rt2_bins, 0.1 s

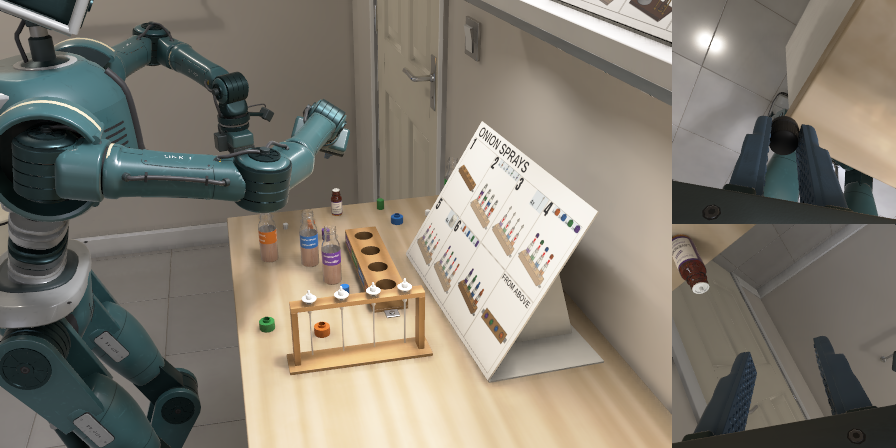R 497 194 1015, -1 82 -57, -93 20 30, 46. L 335 274 933, 0 0 -100, 27 -96 0, 21. Base. Camera 301 -1313 1575, 14 89 -44, 98 -17 -4

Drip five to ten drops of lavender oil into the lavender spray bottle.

0 127 128 126 127 100 148 149 128 128 128 128 128 128 254 128 128 128
